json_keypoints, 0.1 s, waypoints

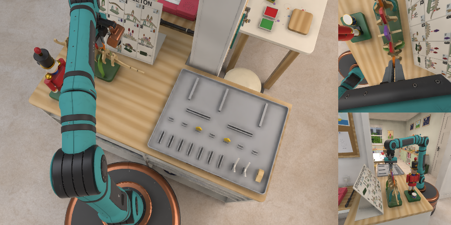R 612 304 238, 0 0 -100, 100 1 0, 5. Base. Camera 135 -189 1146, 32 13 -94, 39 -92 1
{"arm": {"points": [612.2, 304.1, 358.3, 599.2, 303.7, 238.3, 624.1, 304.0, 238.2]}, "base": [0.0, 0.0, 0.000]}

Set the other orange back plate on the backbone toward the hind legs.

{"arm": {"points": [614.4, 304.8, 353.2, 603.6, 304.7, 233.3, 623.6, 305.0, 233.2]}}
